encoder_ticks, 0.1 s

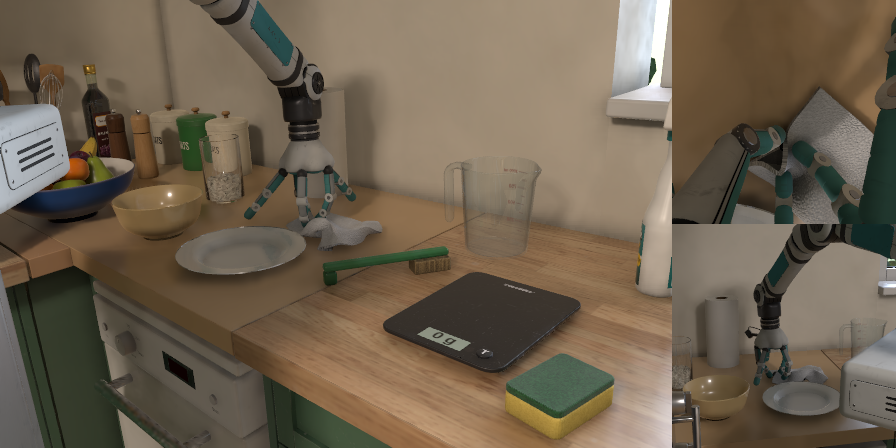R joints 30 72 57 -3 55 125, 637 -344 17, -8 -1 -100, -89 -46 8, 30, tips 0 -12 148, 113 -37 129, 9 14 147, -24 33 146, -113 -37 129. Torso joints 863. Camera -507 -408 390, 95 1 -32, -1 -100 -5
2387,2866,2697,2009,2669,3469,30,0,-12,148,113,-37,129,9,14,147,-24,33,146,-113,-37,129,863

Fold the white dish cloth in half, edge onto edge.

2388,2869,2698,2012,2665,3468,12,0,18,124,106,-35,134,-8,-12,128,-8,10,135,-107,-35,134,862
